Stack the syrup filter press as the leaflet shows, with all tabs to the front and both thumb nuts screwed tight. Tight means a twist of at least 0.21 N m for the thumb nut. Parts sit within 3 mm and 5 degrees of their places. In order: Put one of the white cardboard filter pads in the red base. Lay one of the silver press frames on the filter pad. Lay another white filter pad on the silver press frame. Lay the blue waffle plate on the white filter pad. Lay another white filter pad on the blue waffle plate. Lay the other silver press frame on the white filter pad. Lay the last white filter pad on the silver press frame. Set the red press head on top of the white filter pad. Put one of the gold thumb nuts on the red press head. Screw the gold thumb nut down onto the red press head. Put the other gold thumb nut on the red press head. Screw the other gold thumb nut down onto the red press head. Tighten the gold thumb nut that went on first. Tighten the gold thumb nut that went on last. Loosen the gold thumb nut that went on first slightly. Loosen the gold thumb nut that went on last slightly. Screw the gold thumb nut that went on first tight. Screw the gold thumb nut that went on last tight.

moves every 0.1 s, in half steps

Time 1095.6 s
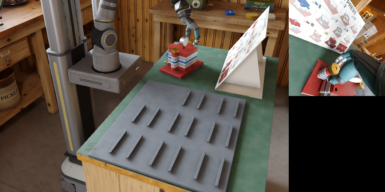C533 R557629573498600500560501420044t513511604i518568605m503568605e467560576

R498498499502408501500
R499498497503408499500
R499500497502408501500
R499500497500408500500
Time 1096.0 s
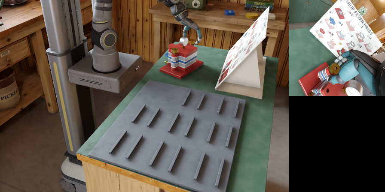C533 R557629573498600499593502463044t513511604i518568605m503568605e458558568

R497500497500406500500
R497498497501408498500
R497498497501410498500
R499498497500410500500
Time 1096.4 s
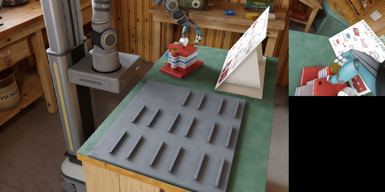C533 R556629573498600498600502509044t513511604i518568605m503568605e456558565

R501500498500408500500
R503498499503406499500
R503496499503404497500e574514556
R503496497503404497500
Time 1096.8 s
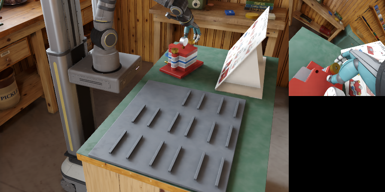C533 R555629573499600498576502565044t513511604i518568605m503568605e464559570

R503498499501404498500
R501500498501406498500
R501500498502406501500
R501500498502414501500
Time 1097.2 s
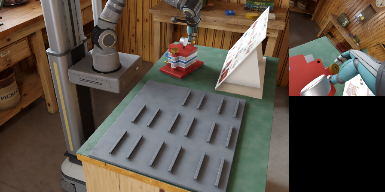C533 R555629573501600498530501595044t513511604i518568605m503568605e479564576

R501500498502422501500
R499500497500438500500
R499500497500454500500e538526503
R499500497500474500500
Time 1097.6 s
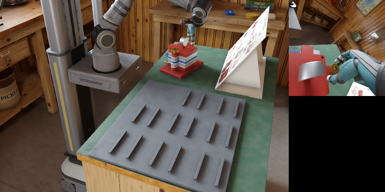C533 R555629573502600499494501600044t513511604i518568605m503568605e489570576

hold
hold
hold
hold
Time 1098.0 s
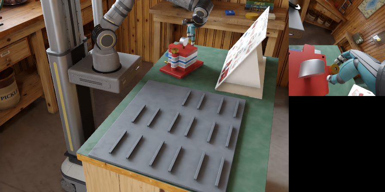C533 R555629573502600499491501600044t513511604i518568605m503568605e491571577

hold
hold
hold
hold
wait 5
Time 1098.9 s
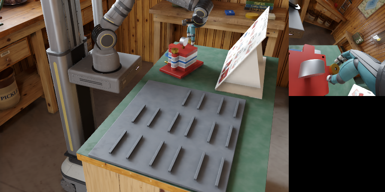C533 R555629573502600499492501600044t513511604i518568605m503568605e490571577

hold
hold
hold
hold
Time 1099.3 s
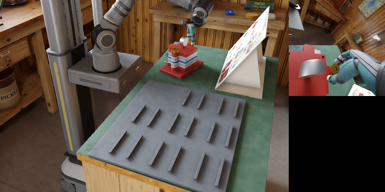C533 R555629573502600499492501600044t513511604i518568605m503568605e490571577

hold
hold
hold
hold
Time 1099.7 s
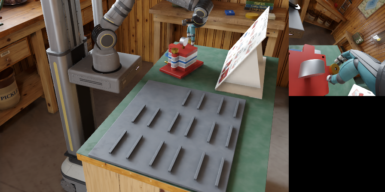C533 R555629573502600499492501600044t513511604i518568605m503568605e490571577

hold
hold
hold
hold
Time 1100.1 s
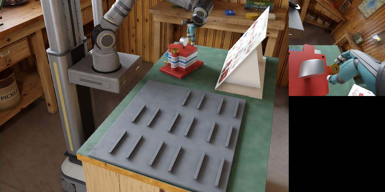C533 R555629573502600499492501600044t513511604i518568605m503568605e490571577

hold
hold
hold
hold
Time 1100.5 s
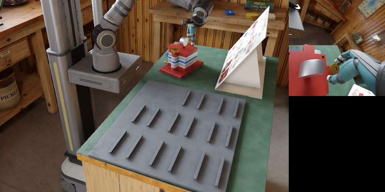C533 R555629573502600499492501600044t513511604i518568605m503568605e490571577

hold
hold
hold
hold
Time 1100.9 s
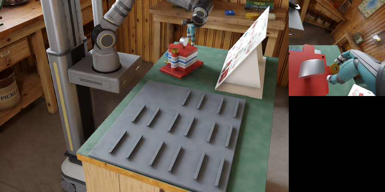C533 R555629573502600499492501600044t513511604i518568605m503568605e490571577

hold
hold
hold
hold
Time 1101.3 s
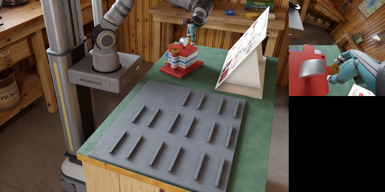C533 R555629573502600499492501600044t513511604i518568605m503568605e490571577

hold
hold
hold
hold
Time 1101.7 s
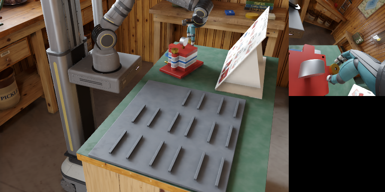C533 R555629573502600499492501600044t513511604i518568605m503568605e490571577

hold
hold
hold
hold
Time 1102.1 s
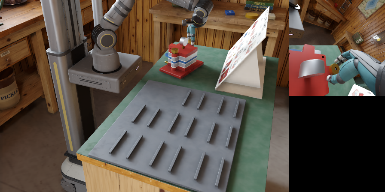C533 R555629573502600499492501600044t513511604i518568605m503568605e490571577

hold
hold
hold
hold
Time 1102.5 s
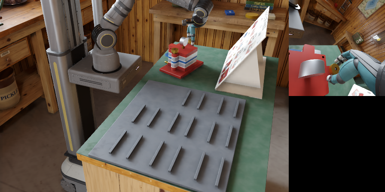C533 R555629573502600499492501600044t513511604i518568605m503568605e490571577

hold
hold
hold
hold
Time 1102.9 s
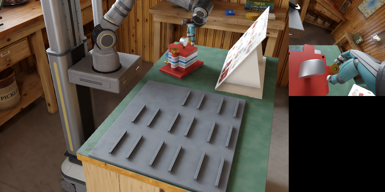C533 R555629573502600499492501600044t513511604i518568605m503568605e490571577

hold
hold
hold
hold
